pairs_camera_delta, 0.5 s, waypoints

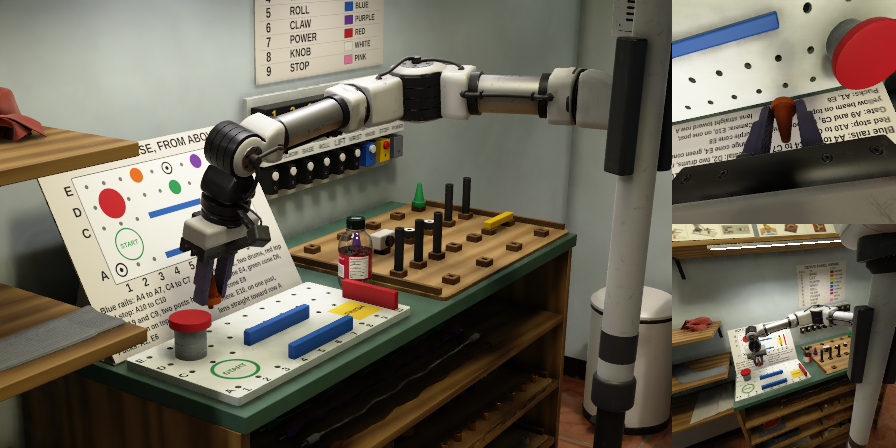R -182 99 1481, -20 90 40, -59 22 -78, 28. Base. Camera 568, 1 -96 -27

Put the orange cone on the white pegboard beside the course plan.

position x=-2 y=+23 z=+1 rotation rx=-0.1 ry=-0.1 rz=+0.3 grip=-28
